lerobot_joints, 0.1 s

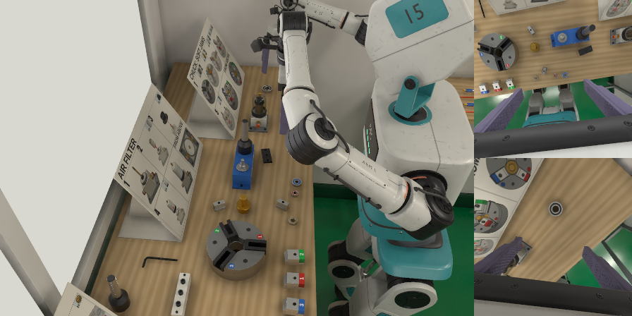R joints 72 83 -58 72 -86 101 -131, 402 -585 140, 6 17 -98, -86 -50 -14, 128. L joints 122 -1 -80 74 -61 107 -98, 367 -63 338, 0 0 -100, 0 -100 0, 128. Torso joints 361. Base. Camera 365 896 1105, 10 -71 -70, -99 -13 -1
{"right_j1.pos": 72.2, "right_j2.pos": 83.2, "right_j3.pos": -57.9, "right_j4.pos": 72.0, "right_j5.pos": -85.7, "right_j6.pos": 101.5, "right_j7.pos": -130.9, "right_grip.pos": 100, "left_j1.pos": 121.9, "left_j2.pos": -0.9, "left_j3.pos": -79.6, "left_j4.pos": 73.9, "left_j5.pos": -60.8, "left_j6.pos": 106.6, "left_j7.pos": -97.8, "left_grip.pos": 100, "t1.pos": 360.7, "forward.pos": 0.0, "left.pos": 0.0, "turn_left.pos": 0.0}

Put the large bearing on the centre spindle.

{"right_j1.pos": 80.9, "right_j2.pos": 80.0, "right_j3.pos": -68.7, "right_j4.pos": 69.3, "right_j5.pos": -88.9, "right_j6.pos": 100.0, "right_j7.pos": -128.2, "right_grip.pos": 100, "left_j1.pos": 121.9, "left_j2.pos": -0.9, "left_j3.pos": -79.7, "left_j4.pos": 74.1, "left_j5.pos": -60.7, "left_j6.pos": 106.5, "left_j7.pos": -97.7, "left_grip.pos": 100, "t1.pos": 361.9, "forward.pos": 0.0, "left.pos": 0.0, "turn_left.pos": 0.0}
